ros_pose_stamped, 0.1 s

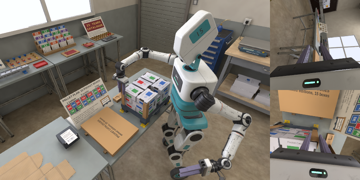R 542 -176 247, 0 0 -100, 70 -71 0, 35. L 200 490 155, 98 6 -18, 18 1 98, 46. Base. Camera 506 863 1122, -6 -77 -64, -100 8 0
right_pose: {position: {x: 0.5424, y: -0.1763, z: 0.2466}, orientation: {x: -0.925, y: -0.379, z: 0.000, w: 0.000}}
right_gripper: {position: 0.0350}
left_pose: {position: {x: 0.1995, y: 0.4905, z: 0.1553}, orientation: {x: 0.526, y: 0.557, z: 0.467, w: 0.440}}
left_gripper: {position: 0.0456}
base: {forward: 0.0000, left: 0.0000, turn_left: 0.000}

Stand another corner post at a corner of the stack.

right_pose: {position: {x: 0.5423, y: -0.1763, z: 0.2404}, orientation: {x: -0.925, y: -0.379, z: 0.000, w: 0.000}}
right_gripper: {position: 0.0326}
